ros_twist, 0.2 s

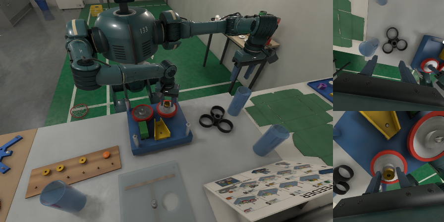R 318 108 125, 0 0 -100, -47 -88 0, 42. L 417 412 292, 0 0 -100, -7 -100 0, 60. Base. Camera 826 -76 693, -62 22 -76, 32 95 1

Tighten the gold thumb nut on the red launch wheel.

right_twist: {linear: {x: 0.000, y: 0.000, z: 0.000}, angular: {x: 0.00, y: 0.00, z: 1.96}}
right_gripper: {position: 0.042}
left_twist: {linear: {x: 0.000, y: 0.000, z: 0.000}, angular: {x: 0.00, y: 0.00, z: 0.00}}
left_gripper: {position: 0.060}
cmd_vel: {linear: {x: 0.000, y: 0.000}, angular: {z: 0.00}}
